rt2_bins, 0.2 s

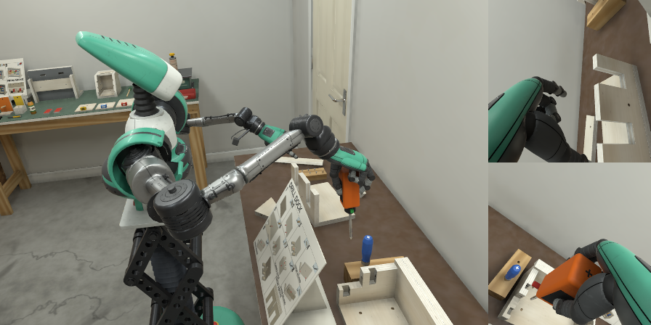R 530 -333 417, 6 -2 -100, 100 -1 6, 36, tips 16 19 125, 24 70 126, 6 70 125, -10 43 56, -22 42 51. L 461 227 239, 52 17 -84, -55 82 -17, 72, tips 16 12 123, 16 -106 123, 6 -44 75, -10 -40 66, -21 -39 60. Base. Camera 224 -1152 971, 5 88 -48, 99 -10 -8

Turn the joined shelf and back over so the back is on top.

0 92 120 138 128 126 128 200 128 128 128 128 128 128 128 128 128 128 128 128 128 128 128 130 115 117 142 124 102 64 128 128 128 128 128 128 128 128 128 128 128 128 128 128 128 128 128 128
